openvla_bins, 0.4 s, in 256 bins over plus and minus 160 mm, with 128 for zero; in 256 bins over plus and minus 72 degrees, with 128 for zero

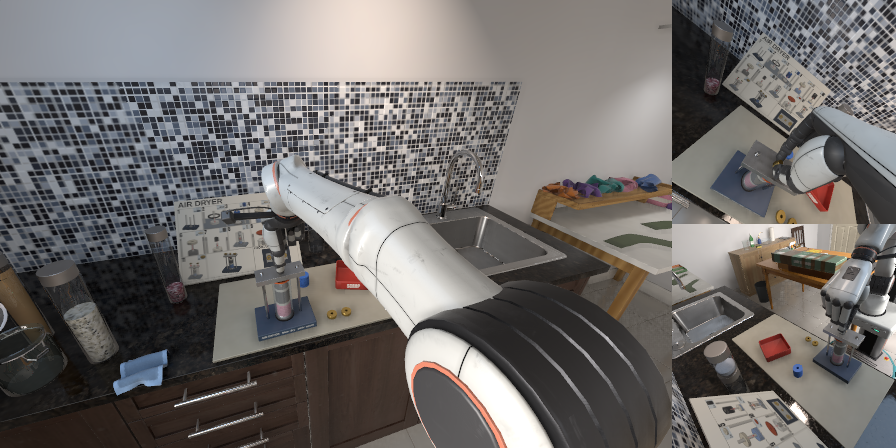R -146 102 715, 0 89 46, -33 -43 84, 0, tips 22 54 176, 26 80 178, 9 62 90, -14 59 81, -31 59 73. Camera 618, 0 -89 -46

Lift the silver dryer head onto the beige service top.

128 121 124 128 128 128 0 129 128 128 128 128 128 128 129 127 128 129 127 128 129 127
